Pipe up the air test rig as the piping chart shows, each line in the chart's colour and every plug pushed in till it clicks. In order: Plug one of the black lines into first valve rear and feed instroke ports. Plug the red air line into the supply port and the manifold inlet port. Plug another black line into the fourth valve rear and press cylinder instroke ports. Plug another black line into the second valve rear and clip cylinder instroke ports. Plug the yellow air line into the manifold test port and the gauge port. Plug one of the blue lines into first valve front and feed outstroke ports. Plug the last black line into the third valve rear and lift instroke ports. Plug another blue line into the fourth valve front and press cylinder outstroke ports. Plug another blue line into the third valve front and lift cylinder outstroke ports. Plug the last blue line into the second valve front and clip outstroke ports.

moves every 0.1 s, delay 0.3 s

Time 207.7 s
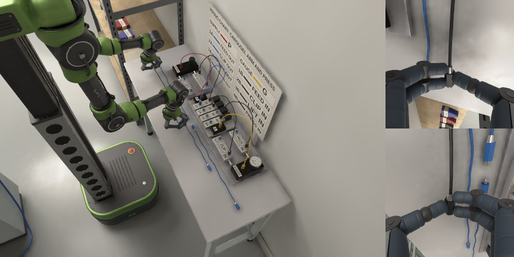C557 R480817459527596492589479539006t500488629i512512631m488511631e417735418 L440817562510596526413521456005t500511628i512489630m488488630e375735519

R498500499 L498499500
Rt500509495i500492496m500491495
Lt500491495i500508496m500508496
R499499499 L499499499
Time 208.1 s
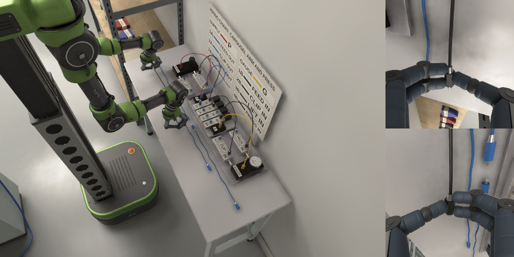C557 R480817459527596492589479539006t500489628i512512631m488511631e416735418 L439817562510596526413521456005t500511628i512490630m488489630e375735519

Rt500510495i500491495m500490494 Lt500490494m500509495
Lt500490494i500509495m500510495
Rt500510494i500490494m500489493
R500497500 L500497499499499498500
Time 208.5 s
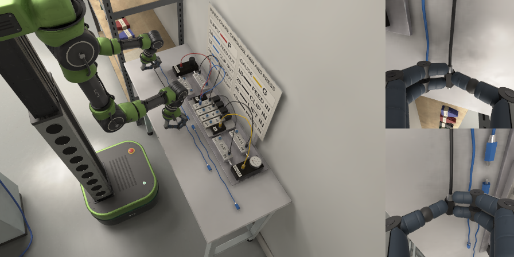C557 R480817459527596492589479539005t500489628i512512631m488511631e416735418 L439817562510596526413521456004t500510627i512490630m488488631e374735519

R501493500502502499500t500511493i500489493m500488492 L500493499497498495500t500490493i500510494m500511493
R503485501505504497500 L502485498494495490500
R507477502510506496500 L505477496490493484500t500489493i500511494m500512493
R513470505515509494500t500513492m500488493 L510470493486490479500
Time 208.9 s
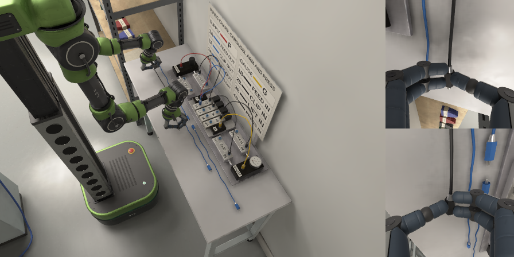C557 R480816459527596492590478539005t500490628i512512631m488511631e416735418 L439816562512596525413522455003t500509627i512490631m488489631e374735519

R520466507519512492500t500513491i500488493 L516466490484488475500t500488492i500512493m500513492
R526465510522514491500 L523465486482487473500
R532466512524516490500t500513491m500487492 L529466483482487472500
R537469514526517489500 L534468481482487472500t500487491i500513492m500514491
